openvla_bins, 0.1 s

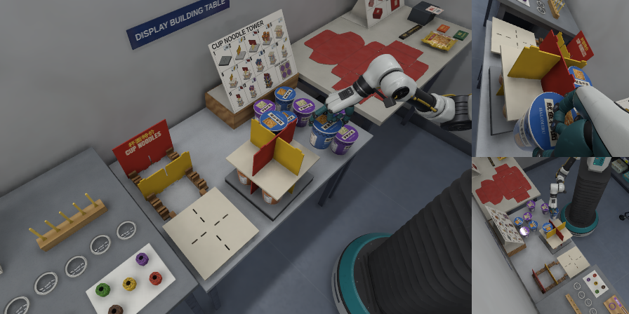R 323 -109 950, 0 59 80, -99 9 -7, 45, tips 17 16 125, 20 35 72, 3 116 123, -10 41 66, -21 39 60. Base. Camera 975, 0 -60 -80

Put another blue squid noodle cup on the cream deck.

128 128 128 128 128 128 80 128 128 128 128 128 128 128 128 128 128 128 128 128 128 128 128 128 128
